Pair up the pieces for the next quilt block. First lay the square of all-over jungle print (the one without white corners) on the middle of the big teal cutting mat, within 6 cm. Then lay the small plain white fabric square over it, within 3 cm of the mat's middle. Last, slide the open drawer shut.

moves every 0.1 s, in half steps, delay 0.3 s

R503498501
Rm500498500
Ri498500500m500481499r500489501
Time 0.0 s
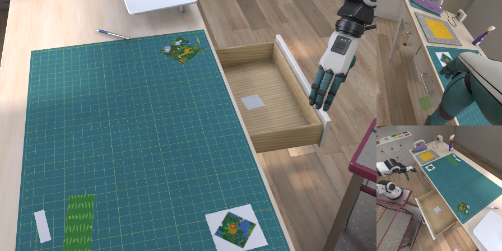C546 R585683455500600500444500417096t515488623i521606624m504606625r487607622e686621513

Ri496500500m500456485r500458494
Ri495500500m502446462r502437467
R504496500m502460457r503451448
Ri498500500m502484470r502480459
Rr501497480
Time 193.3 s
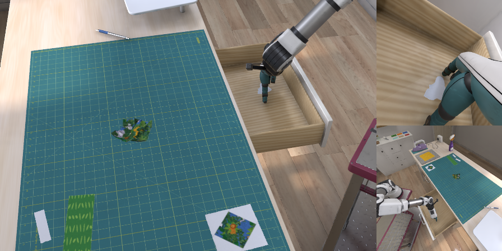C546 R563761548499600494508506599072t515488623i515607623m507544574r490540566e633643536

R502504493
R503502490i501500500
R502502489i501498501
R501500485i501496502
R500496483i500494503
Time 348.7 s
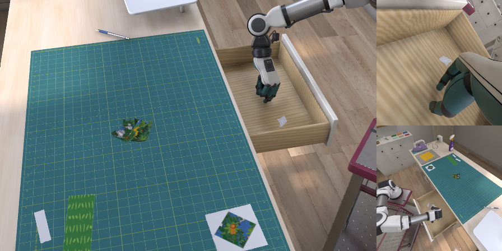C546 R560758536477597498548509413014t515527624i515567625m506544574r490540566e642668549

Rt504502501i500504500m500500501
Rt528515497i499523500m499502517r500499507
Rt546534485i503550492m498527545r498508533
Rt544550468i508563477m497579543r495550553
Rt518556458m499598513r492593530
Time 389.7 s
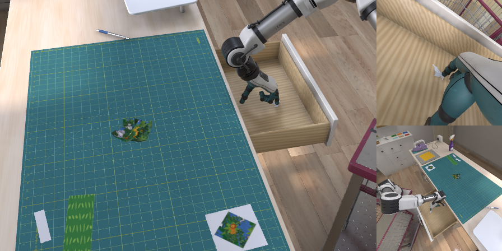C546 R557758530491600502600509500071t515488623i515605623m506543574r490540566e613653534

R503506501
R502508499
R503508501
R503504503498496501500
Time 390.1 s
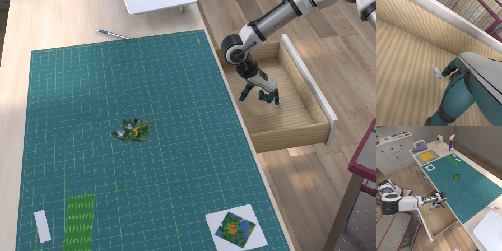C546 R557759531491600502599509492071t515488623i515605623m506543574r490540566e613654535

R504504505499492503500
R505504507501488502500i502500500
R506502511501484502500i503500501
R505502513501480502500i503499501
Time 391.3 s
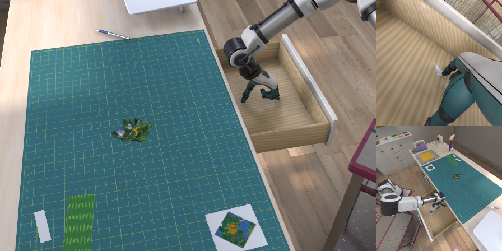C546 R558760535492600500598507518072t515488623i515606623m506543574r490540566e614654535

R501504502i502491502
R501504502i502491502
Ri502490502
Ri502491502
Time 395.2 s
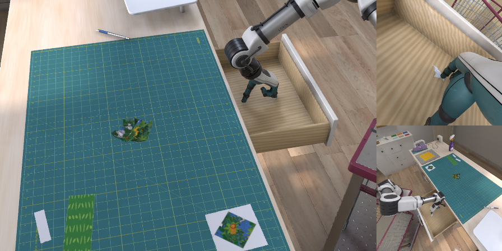C546 R558760537493600500596507526068t515488623i515599625m506543574r490540566e614653535

R491504544502494506500
R490506547502494506500
R488504549504494505500
R491504550504496505500
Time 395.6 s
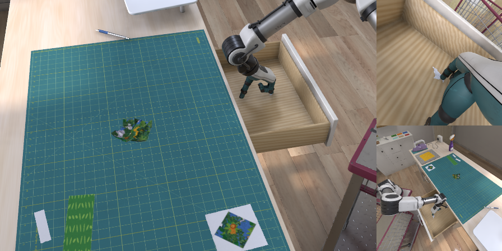C546 R557760543494600501596506527067t515488623i515596626m506543574r490540566e613654535

R491504550502494506500
R491504550502494506500
R488504549504494505500i502497501
R490502548504496505500
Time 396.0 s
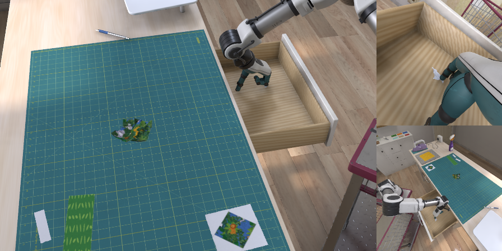C546 R554760553493600504595505530066t515488623i515594626m506543574r490540566e612656536

R490502548504494505500i502498501
R493502550504494505500
R493502545504496505500i501499500
R496502540502496506500i501500500
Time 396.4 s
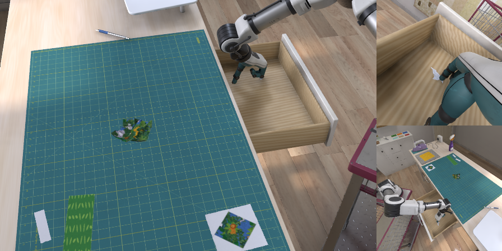C546 R552760563492599506594506533066t515488623i516593627m506543574r490540566e612659537

R497502531501496504500i501501500
R496502525501496504500i500502500
Re496502500
Ri500501499
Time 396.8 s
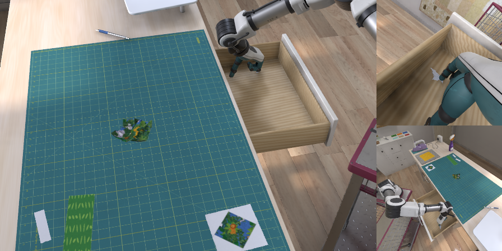C546 R550760572490599508593506536066t515488623i516594627m506543574r490540566e612661538

hold
Ri501502499
R503500501i501501500
hold
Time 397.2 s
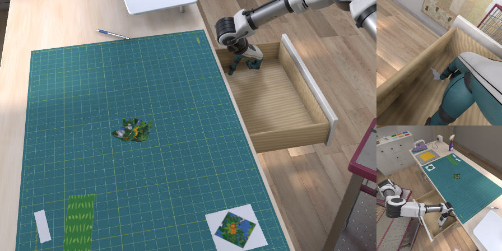C546 R549760574490599509593506537067t515488623i516596626m506543574r490540566e611662538

Ri500499501
hold
Ri500498500
Ri500499500
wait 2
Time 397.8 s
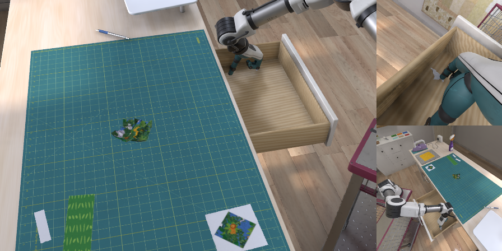C546 R549760575489599509593507537067t515488623i516597626m506543574r490540566e612662538

hold
Ri500498500
hold
hold
Ri500498501
Ri500497501
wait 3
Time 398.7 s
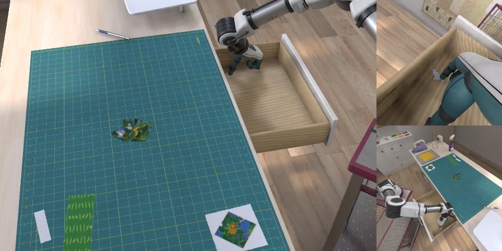C546 R549760575489599509592507537067t515488623i516596626m506543574r490540566e612662538

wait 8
Ri499498500
hold
hold
Ri500498501
hold
Ri500497501
hold
Ri500498500
Ri500499500
R501502502
R500500504i500499500
R501500508501500502500i500499500
R500502511i501500500
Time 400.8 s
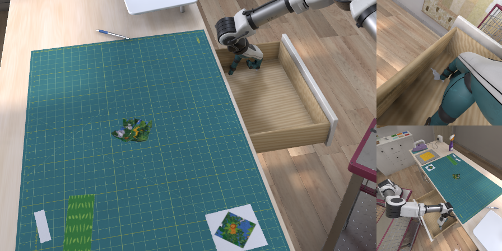C546 R549760575489599509592507538067t515488623i515596626m506543574r490540566e612662538

R499502513501500504500
R499500515503500503500e505514507
R499500515e509520512
R499500515501500504500e509520512
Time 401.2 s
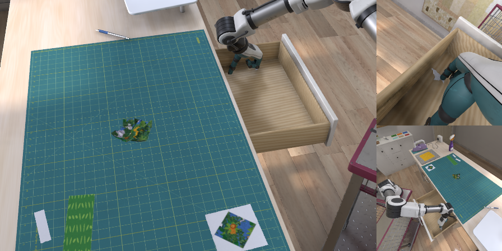C546 R549760576489599509593506537067t515488623i515596626m506543574r490540566e611662538

R500500513e505514509
R502500510i501499500
hold
Ri501498501
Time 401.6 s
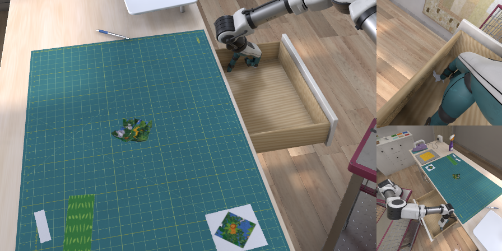C546 R548760579488599511593507537067t515488623i515597626m506543574r490540566e612665540

hold
Ri501497501
R503502501
Ri501498500
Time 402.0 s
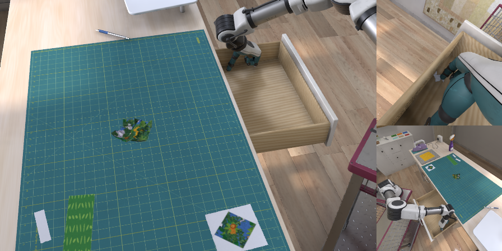C546 R548760580488599511593507537067t515488623i515596626m506543574r490540566e613666540

Ri500499500
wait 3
R503502501501500502500
hold
Ri501498500
hold
Ri501498501
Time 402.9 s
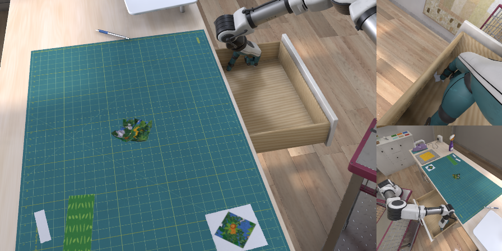C546 R548760580488599512593507537067t515488623i515596626m506543574r490540566e612666540

Ri501498501
Ri501497501
hold
hold
hold
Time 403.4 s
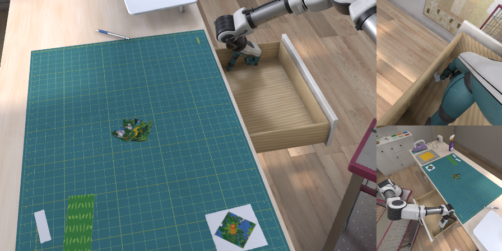C546 R548760580488599512593506537067t515488623i516595626m506543574r490540566e612666540

hold
Ri501498500
hold
hold
Ri501498501
hold
Ri501497501
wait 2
R502500495496500501500
R503500486i500498500
R506502476494502500500
R506502470491504499500i499499500
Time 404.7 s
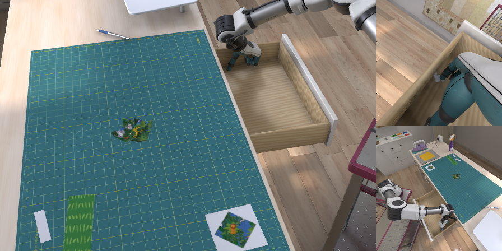C546 R548760580488599512593506537066t515488623i516595626m506543574r490540566e612666540

R506500464489504498500
R506500459489504498500
R507500461489504498500i498498500
R506500466489504500500
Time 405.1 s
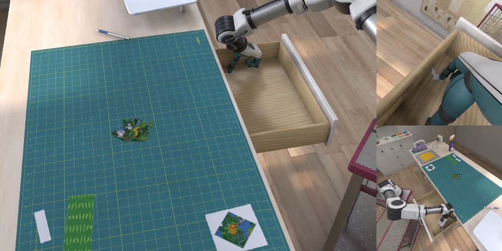C546 R549760576490599509593507535066t515488623i517595626m506543574r490540566e613665540

R507500474491504499500
R506500481
R502494489
R500488494496500501500
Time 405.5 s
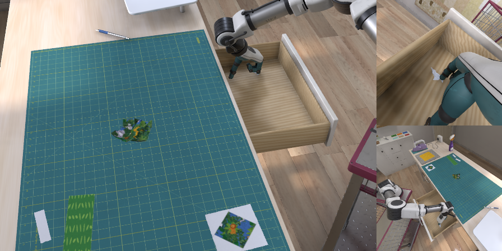C546 R550760568492600502594507532066t515488623i516595626m506543574r490540566e613665540

R501484497i500504500
R503482497i500510498
R503486497i500510498
Ri500507498
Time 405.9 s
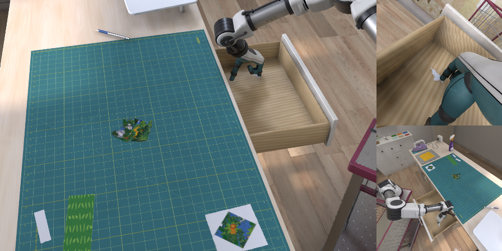C546 R550759565493600500595507531066t515488623i515594626m506543574r490540566e613665540

hold
hold
hold
hold
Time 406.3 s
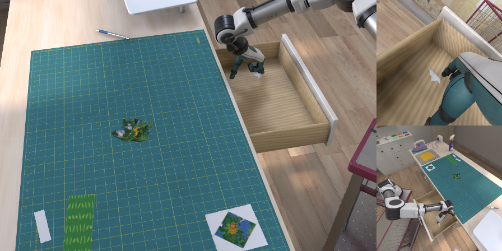C546 R550757564493600499595507531072t515488623i515605624m506543574r490540566e614663540

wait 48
R500502494500488500500
R496506489500478500500
R498508488500476500500
R501510491500480500500
R504508494
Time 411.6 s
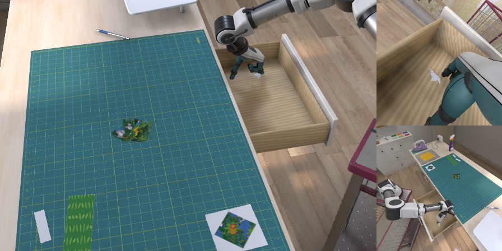C546 R550757564493600499594507534071t515488623i515604624m506543574r490540566e614663540

R504506494501496502500
R507502485
R511502455500500500500e497486493
R521500375e493466481
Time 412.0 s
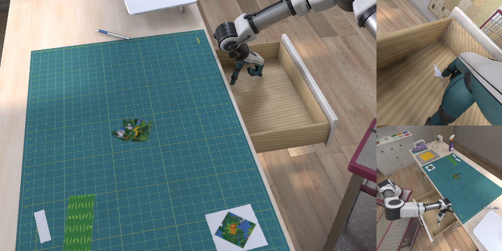C546 R549760562493600498588507547071t515488623i515604624m506543574r490540566e614663540

R532496296e483454472
R543496260e470458464
R546496269e453472460
R533498338
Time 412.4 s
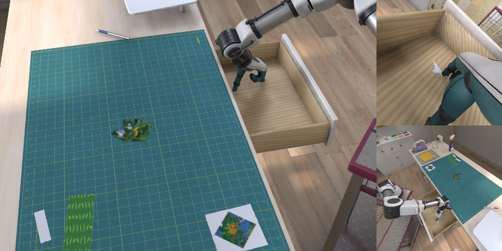C546 R551760549493600499588506547072t515488623i515606624m506543574r490540566e614659538

R521500407
R511500460
hold
hold
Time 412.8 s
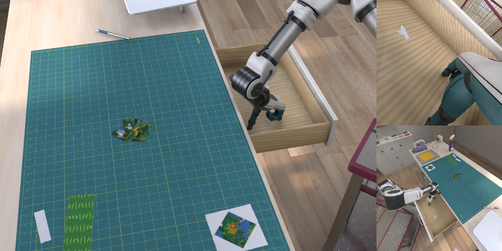C546 R559760505493600499588507547071t515488623i515604624m506543574r490540566e606652530

R502498499
Ri500502499
hold
hold
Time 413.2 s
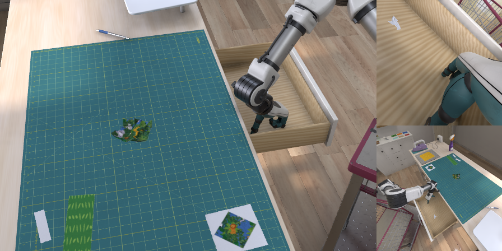C546 R560760500493600499588507547071t515488623i515605624m506543574r490540566e604652529

hold
hold
Ri500503499
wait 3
R503492501
R503488501
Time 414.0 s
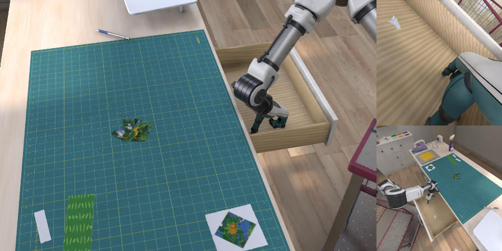C546 R560760500493600498588507547072t515488623i515607623m506543574r490540566e604652529

R503486503501496502500i500499500
R505488507501490502500
R505490509498484501500i500499500
R506490511498480501500
R506490515499474503500
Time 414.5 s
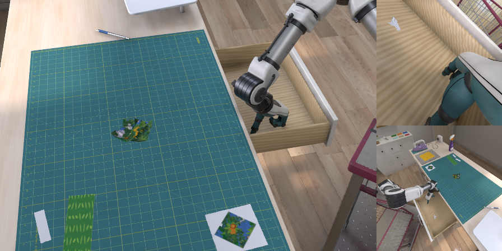C546 R560759500493600498587507548072t515488623i515607623m506543574r490540566e605651529

R506488517499470503500
R508490521499466503500
R511490524499464503500
R511490524498462501500
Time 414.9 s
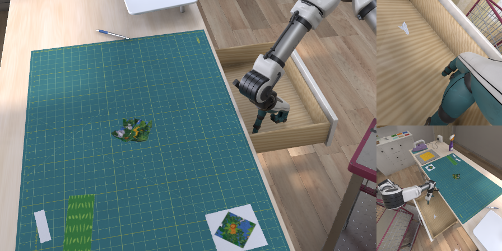C546 R561757503492600496579508560071t515488623i515606623m506543574r490540566e608649529

R511492524498462501500
R512492526498462501500
R513492529499464503500
R514494531501464502500
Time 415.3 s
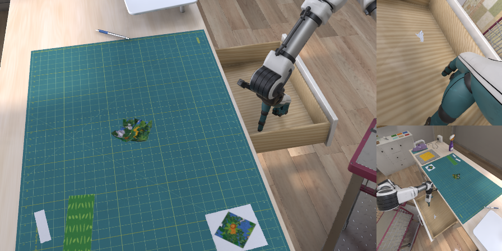C546 R562756507493599493561510579071t515488623i515606623m506543574r490540566e614645531

R514494531500464500500
R516496530500462500500
R516498532500462500500
R514500533502462499500
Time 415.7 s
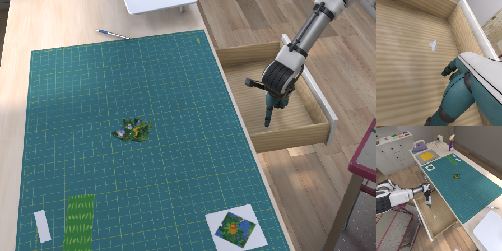C546 R564755513495599490537511592071t515488623i515606623m506543574r490540566e623643532

R513500536503462501500
R514500537503462501500
R515502539503462501500
R515502541503462501500
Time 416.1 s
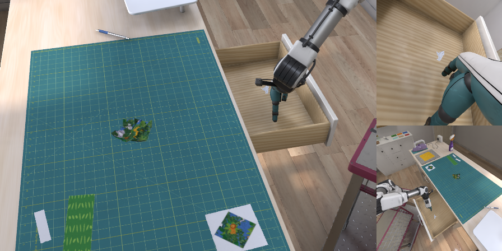C546 R567755520499599490509510599071t515488623i515606623m506543574r490540566e632640534

R517502541503464501500
R517504539503466501500
R513506536504468500500e547510510
R509506531503472501500
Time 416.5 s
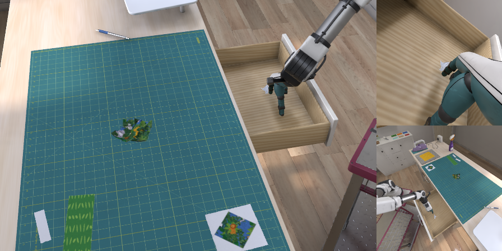C546 R570756528501600491481509598071t515488623i515606623m506543574r490540566e643639535

R510504526503476501500
R509504518501484502500
R507504514501488502500
R505506509
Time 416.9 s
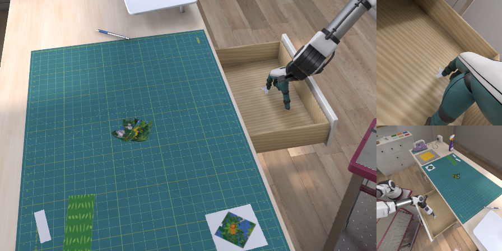C546 R572758536503600494458507591071t515488623i515606623m506543574r490540566e653641537

R503508503
R503506501
R502504499
R499502492501498502500
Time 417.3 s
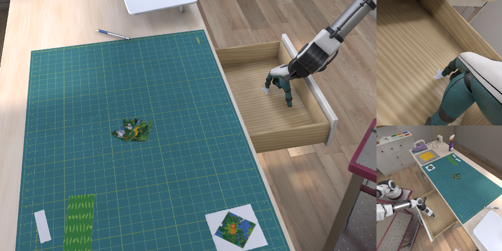C546 R573759539503600495450506586071t515488623i515606623m506543574r490540566e656642538

R497500482500494500500
R496500472499492498500
R496500461500490500500i501498501
R493500453498488501500
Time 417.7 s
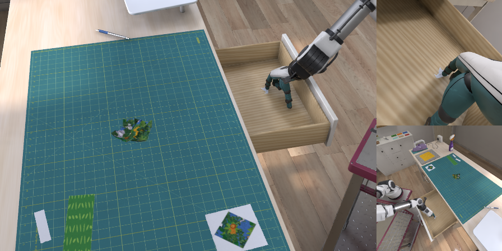C546 R573761538502600496450505586072t515488623i515606623m506543574r490540566e656643539

R494500449497486499500i501497501
R491500448497486499500i501496501
R491500448500486500500i501495502e480508503
R491498448500486500500i501494502e478508504
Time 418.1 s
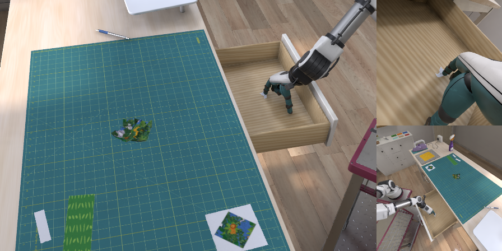C546 R572761531503600496444505582073t515488623i515608623m506543574r490540566e654643539

R494498449497486499500i501493502e477504502
R493500452497486499500i501492502e475504501
R493500458497488499500i501493502e477506500
R496502465497490499500i501493502
